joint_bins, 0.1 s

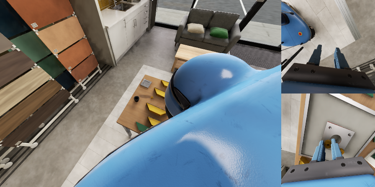R joints 93 34 65 0 -99 -147, 54 -765 114, 0 0 -100, -81 59 0, 22. L joints 88 -6 105 0 -99 -110, 90 532 31, 0 0 -100, 38 93 0, 40. Torso joints 758. Base. Camera 83 -47 854, 41 -36 -84, -66 -75 0

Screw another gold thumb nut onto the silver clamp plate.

131 133 118 128 133 126 0 128 128 128 128 128 128 109 128 128 128 128
